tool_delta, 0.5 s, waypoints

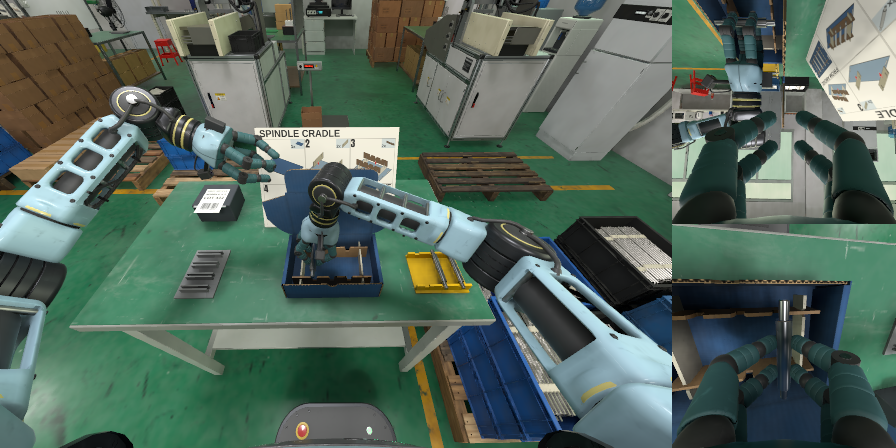R -55 468 328, -21 98 0, -98 -21 -2, 10, tips 19 -13 130, 19 13 131, -19 13 131, -19 -13 131. L -141 260 405, 88 47 1, -2 1 100, 19, tips 19 20 131, 19 -16 131, -19 -15 131, -19 19 131. Base. Head 0 47. Camera 551, 0 73 68, 100 0 0

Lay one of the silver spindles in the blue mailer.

R497490537500501500490t500513495i500482491m500480490r500519492 L500500500500500500499t500500499i500500500m500500500r500499499 B500500500
